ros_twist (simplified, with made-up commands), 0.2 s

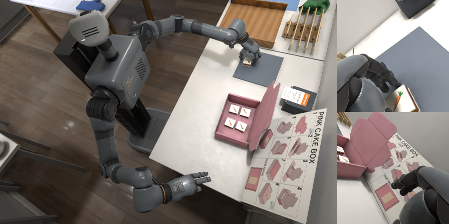R 511 -377 987, 28 19 -94, 77 53 34, 96, tips 16 -13 122, 29 106 124, 6 107 125, -13 40 67. L 629 406 845, 0 0 -100, -100 8 0, 58, tips 17 -9 124, 27 -84 125, 6 -84 125, -13 -40 66. Base. Camera 563 -433 1768, -28 37 -89, 93 32 -17

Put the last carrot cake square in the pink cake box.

right_twist: {linear: {x: 0.000, y: 0.000, z: 0.000}, angular: {x: 0.00, y: 0.00, z: 0.00}}
right_gripper: {position: 0.096}
right_thumb: {thumb_x: 0.000, thumb_y: 0.000, thumb_z: 0.000}
right_index: {index_x: 0.000, index_y: 0.000, index_z: 0.000}
right_middle: {middle_x: 0.000, middle_y: 0.000, middle_z: 0.000}
right_ring: {ring_x: 0.000, ring_y: 0.000, ring_z: 0.000}
left_twist: {linear: {x: 0.006, y: 0.002, z: -0.064}, angular: {x: 0.00, y: 0.00, z: 0.00}}
left_gripper: {position: 0.059}
left_thumb: {thumb_x: 0.000, thumb_y: 0.000, thumb_z: 0.000}
left_index: {index_x: 0.000, index_y: 0.000, index_z: 0.000}
left_middle: {middle_x: 0.000, middle_y: 0.000, middle_z: 0.000}
left_ring: {ring_x: 0.000, ring_y: 0.000, ring_z: 0.000}
cmd_vel: {linear: {x: 0.000, y: 0.000}, angular: {z: 0.00}}
